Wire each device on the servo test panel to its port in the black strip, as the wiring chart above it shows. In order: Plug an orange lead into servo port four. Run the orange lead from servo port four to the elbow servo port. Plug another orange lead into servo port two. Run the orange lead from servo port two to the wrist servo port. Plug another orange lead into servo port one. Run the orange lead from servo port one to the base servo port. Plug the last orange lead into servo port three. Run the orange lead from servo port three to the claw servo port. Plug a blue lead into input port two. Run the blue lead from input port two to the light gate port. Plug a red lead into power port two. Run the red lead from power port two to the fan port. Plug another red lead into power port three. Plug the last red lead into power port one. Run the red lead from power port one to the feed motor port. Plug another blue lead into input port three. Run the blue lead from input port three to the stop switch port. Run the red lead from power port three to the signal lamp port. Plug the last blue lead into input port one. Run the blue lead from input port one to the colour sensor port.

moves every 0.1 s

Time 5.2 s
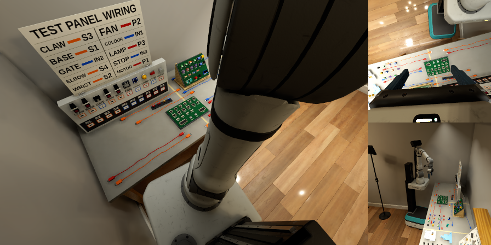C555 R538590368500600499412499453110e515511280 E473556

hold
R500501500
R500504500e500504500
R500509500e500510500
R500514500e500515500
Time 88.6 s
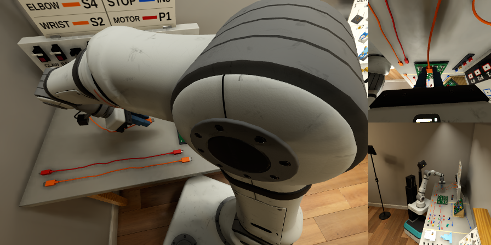C555 R468600322557579522464500593015e511519270 E521556

R486474510500480500500
R486477510500480500500
R486479510500480500500
R486481511500480500500
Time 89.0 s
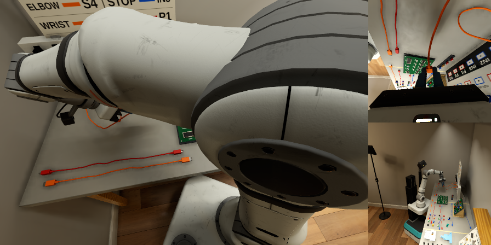C555 R462590326549579537440500580015e514517267 E521556

R486482511501480500500
R486483512501480500500
R486486513500480500500
R485489515500480500500
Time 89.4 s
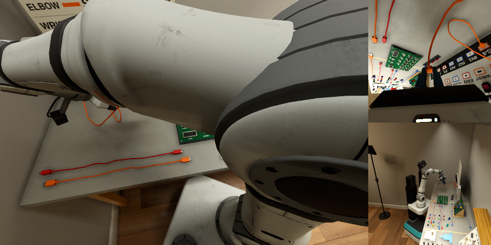C555 R457584330538579548422500562015e517516265 E521556

R485491516500480500500
R484495519500480500500
R484498523500480500500
R484501526500480501500
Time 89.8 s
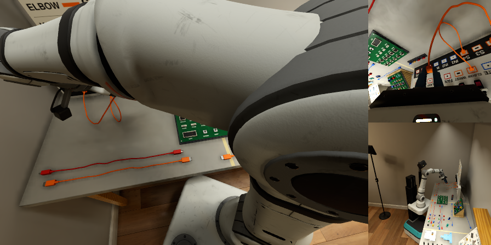C555 R450581339521579557406501534015e519516265 E521556

R484502529500480501500
R483503531501480500500
R482505534501480500500
R481506538500480500500
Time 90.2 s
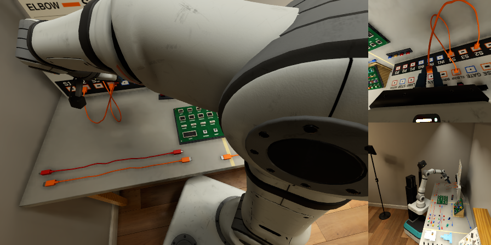C555 R443583351504579561400500507015e518517269 E521556

R482507541500480501500
R484509539500484500500
R488508533500489500500
R492507524500494500500
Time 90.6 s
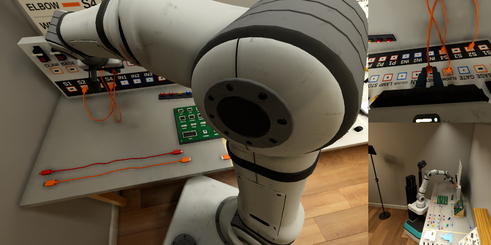C555 R437586365491580560401500485015e514520276 E521556

R496506517
R498503508
R499501503
hold
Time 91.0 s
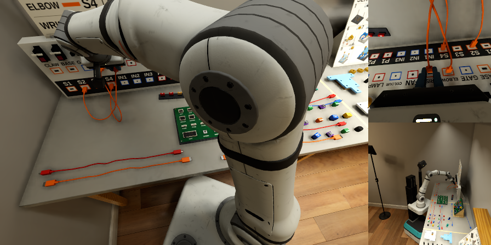C555 R435588371489579560402500482015e512521279 E521556

hold
hold
R500500500
R500500501500499500500
R499500502
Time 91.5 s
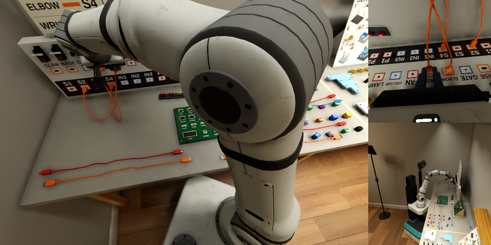C555 R435588371489579560402500481015e512521279 E521556

R499500504
R499502505
R499502506
R499501505
